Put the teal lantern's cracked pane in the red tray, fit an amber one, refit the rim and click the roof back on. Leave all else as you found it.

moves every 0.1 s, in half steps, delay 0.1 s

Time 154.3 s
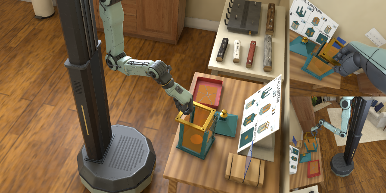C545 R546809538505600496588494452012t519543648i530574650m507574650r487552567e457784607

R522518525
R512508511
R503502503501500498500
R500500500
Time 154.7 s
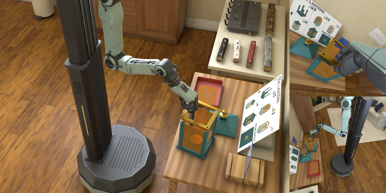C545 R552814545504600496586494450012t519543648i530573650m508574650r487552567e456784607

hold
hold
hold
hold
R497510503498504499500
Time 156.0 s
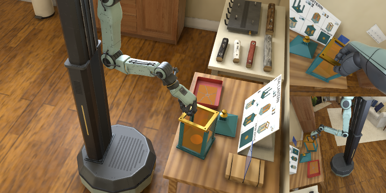C545 R552821545505600493583492445012t519542648i530573649m508573649r487552567e452784610

hold
hold
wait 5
R500486500
R500472500502500499500
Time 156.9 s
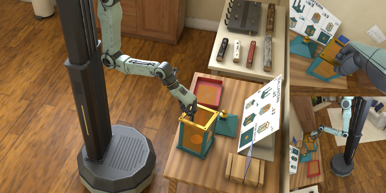C545 R551820546505600493583492445012t519542648i530573649m508573649r487552567e452784610

R499466498509500502500
R499468496514500504500
R501478496514500504500
R501490498509500502500
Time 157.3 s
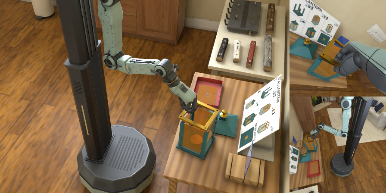C545 R551814546504600499583496445012t519542648i530573649m508573649r487552567e455784608

R502496499504500501500
hold
hold
hold
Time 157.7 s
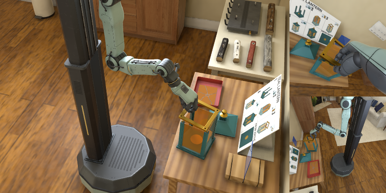C545 R551813545503600503583500445012t519542648i530573649m508574649r487552567e458784606

R499498498
hold
hold
hold
R501506502498498499500
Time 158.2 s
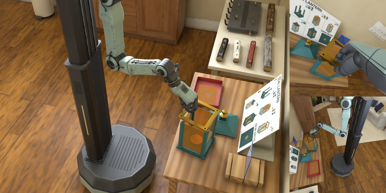C545 R551813545503600503583500445012t519542648i530573649m508574649r487552567e458784606

R502512501495494497500
R502518499493492498500
R502520499491492496500
R502520501493494496500
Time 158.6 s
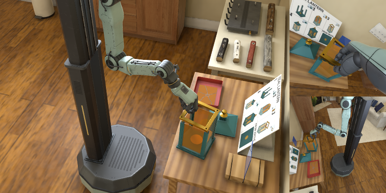C545 R552816545503600501585498448012t519542648i530573649m508574649r487552567e456784607

R502516501
R500514500498498499500
R500512500
hold
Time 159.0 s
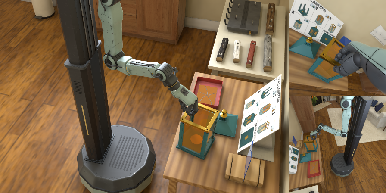C545 R552820545505600497587494451012t519542648i530573649m508574649r487552567e455784608

hold
hold
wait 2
R498502501
R498504501
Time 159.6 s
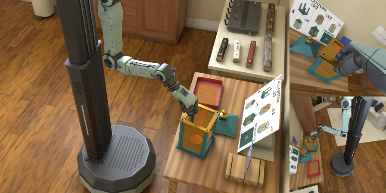C545 R552821545505600497587494451012t519542648i530573649m508574649r487552567e454784609

R500504500
R500504500
hold
hold
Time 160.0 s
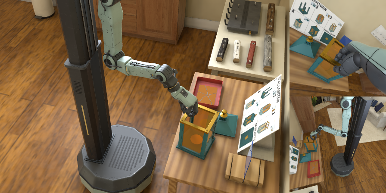C545 R552822545505600497587494451013t519542648i531574650m508574649r487552567e454784609

hold
R498500501500500500500t501512496i499493498m500493497
Rt500501500i500499500m500499500
Rt500499500i500501500m500501500
R500498500
Rt500499499i500500499m500500499
R500496500t500499500i500501500m500501500
Rt500495500i500505500m500505500r500500501
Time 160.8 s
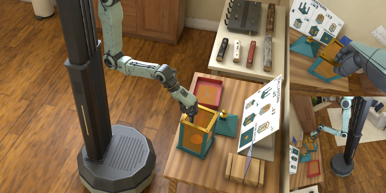C545 R552822545505600497587494451017t519540648i531575649m508576650r487552567e454784609

Rt500490500i500510500m500509500r500498505
Rt501490500i500508500r500499506
Ri500504500m500503500r500499506
R500498500i500499500r500499506
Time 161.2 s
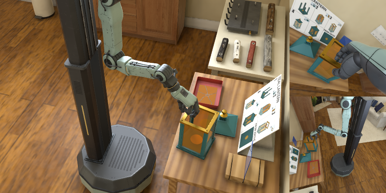C545 R552821545505600497587494451035t519530648i531585650m508584650r487551573e454784609

R500480500i500499500r500498505
R503456503t500498500i500501500m500502500r500498504
R517432510t500494500i500506500m500506500r500499502
R538422516501496502500t500491500i500509500m500509500
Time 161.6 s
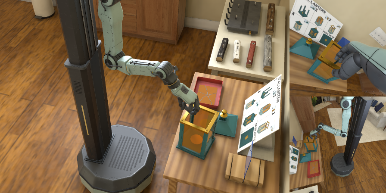C545 R554812546505600497587494451040t519527648i531586650m508586650r487548579e456784607

R565438529501492504500t500489500i500510500m500510500
R587466541503490503500i500507500m500507500
R596494545503490503500m500504500
R596514545502490501500
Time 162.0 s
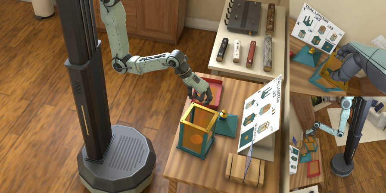C545 R571804554502600498590497456061t519516648i531596650m508596650r487548579e470784599

R592534544502490499500
R586548544502490499500
R578562540500492500500
R575572535500492500500
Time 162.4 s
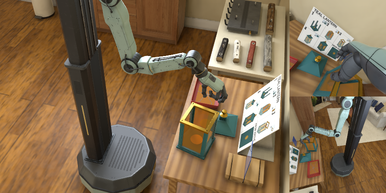C545 R590814563501600499593499463062t519516648i531596650m508597650r487548579e482782597

R572576533502492499500
R568576532502492499500
R561578530
R551576525499496498500
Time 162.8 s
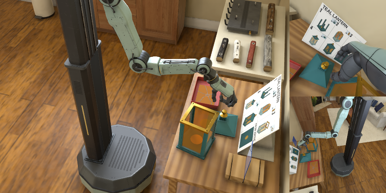C545 R604829570499600500595501468062t519516648i531596650m508597650r487548579e490779596

R529562514501496498500
R510544505
R500524500
R498508499499500498500
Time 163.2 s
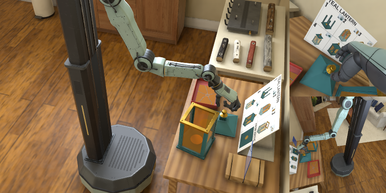C545 R609841573499600500595501470062t519516648i531596650m508597650r487548579e496777596

hold
hold
hold
R499514496500498500500
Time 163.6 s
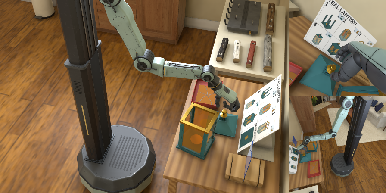C545 R609841572500600500595500470062t519516648i531596650m508597650r487548579e495777596

R500528492500496500500
R500538494500496500500
R501544498
R500546500
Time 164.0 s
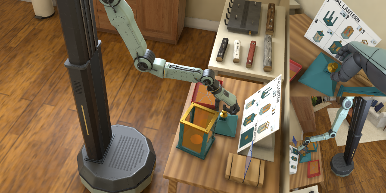C545 R609849571499600500596501472062t519516648i531596650m508597650r487548579e497777595

R500542500t500503500i500498500m500498500
R500534500t500506500i500495500m500495500
R500526500
R498516501t500504500i500495500m500495500
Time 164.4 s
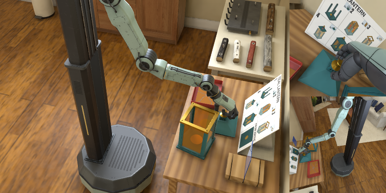C545 R609857571500600500596500472053t519520648i531592650m508593650r487548579e499776595

R498506501t500503500i500496500m500495500
R500502500t500503500i500496500m500495500
R500502500t500503500i500496500m500495500
R500502500t500503500i500496500m500495500
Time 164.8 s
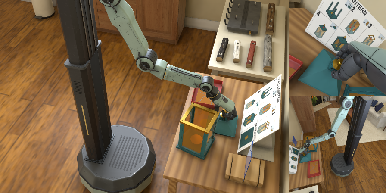C545 R609858571500600500596500472045t520524648i531588650m508587650r487548579e499776595

R500502500t500504500i500496500m500495500
Ri500496500m500495500
Rt500504500i500496500m500501500
Rt500501500i500501500m500499500
Rt501510498i499496499m500494498r500500499
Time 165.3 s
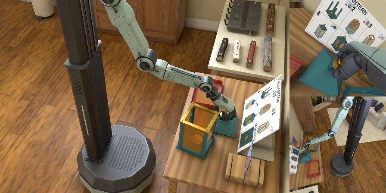C545 R609858571500600500596500472038t520527649i531584650m508584650r487548579e499776595

Rt501520495i499491498m499489496r500500496
Rt502527493i499487497m499486495
R500496500r500500496
R500482500t502526493i498487497m500485496r500500497
R500468500m499485495r500500497
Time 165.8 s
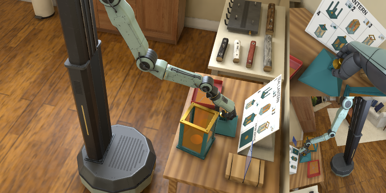C545 R609858571500600500596500472034t520529648i531582650m508582650r487548575e499776595

R500464500r500501497
R500468500
R502478499m500486495r500501497
hold
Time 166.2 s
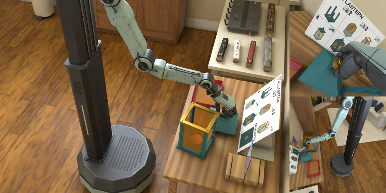C545 R609852571500600500596500472034t520529648i530582650m507582650r487549571e497777595

Rr500501497
hold
hold
R498478501r500501499
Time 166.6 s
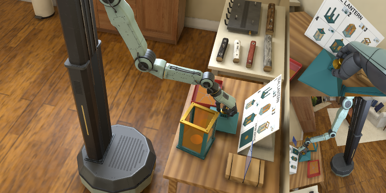C545 R609851571500600500596500472034t520529648i530582650m508582650r487550568e497777595

R500452500
R500426500
R498408501
R500396500
